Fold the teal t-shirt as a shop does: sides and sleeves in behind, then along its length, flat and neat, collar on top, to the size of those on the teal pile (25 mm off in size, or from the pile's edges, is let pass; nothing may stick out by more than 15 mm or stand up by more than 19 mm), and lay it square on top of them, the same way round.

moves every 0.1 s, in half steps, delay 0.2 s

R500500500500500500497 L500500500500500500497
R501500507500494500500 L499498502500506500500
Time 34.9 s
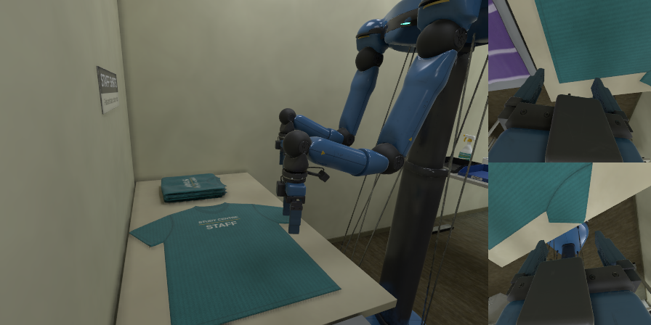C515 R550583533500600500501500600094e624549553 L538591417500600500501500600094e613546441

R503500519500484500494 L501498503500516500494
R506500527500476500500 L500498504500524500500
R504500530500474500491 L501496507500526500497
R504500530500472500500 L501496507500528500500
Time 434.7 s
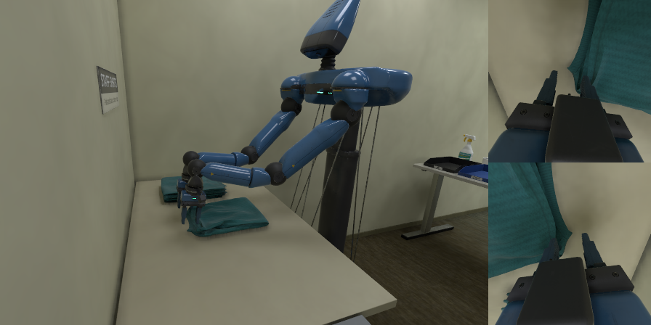C515 R436631523485599495407484467047e511578570 L449631487485599495593516533047e537579499

hold
hold
hold
hold
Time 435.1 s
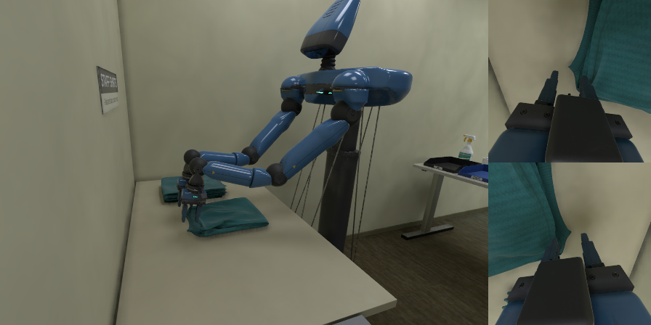C515 R436630523484599494407483467044e512579571 L449630487484598494593518533044e538581499

R500498500 L500498500
R500490500e502494501 L500490500e498492499
R500478500e502480501 L500478500e500478500
R500466500e502466501 L500464500e500464500
R502454501e500460500 L502454501e500458500
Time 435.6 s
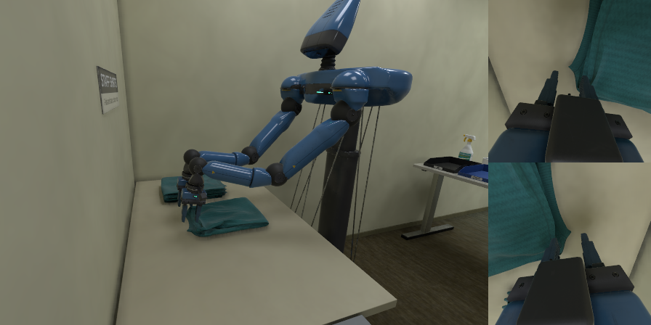C515 R436629523484599494407483467044e512578570 L449629487484598494593517533044e538580499

R502446501e500460500 L502448501e498458499
R502454501e500462500 L502454501e498460499
R500462500e500462500 L500460500e500460500
R500462500e500462500 L500462500e500460500
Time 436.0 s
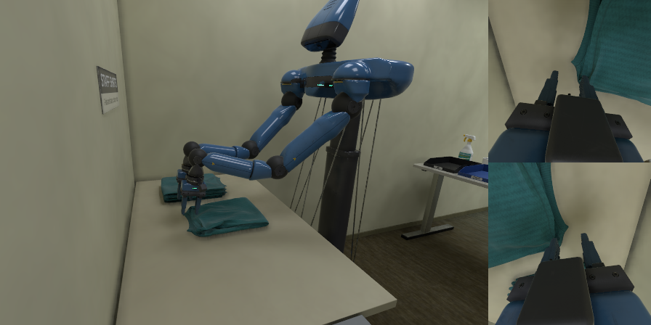C515 R436619523484599494407483467044e512570570 L449619487484598494593517533044e538571499

R500462500e500462500 L500462500e500460500
R500460500e502462501 L500460500e500460500
R500460500e500462500 L502460501e500460500
R500462500e502462501 L502460501e500460500
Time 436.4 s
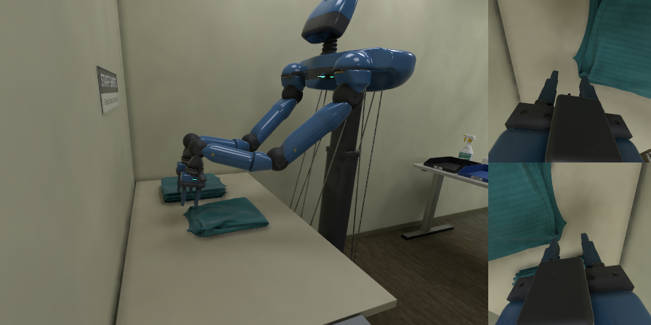C515 R436610523484599494407483467044e512561570 L449610487484598494593517533044e538563499

R502464501e502462501 L500462500e500460500
R502470501e502462501 L500470500e500460500
R500482500e502472501 L500484500e501472498
hold
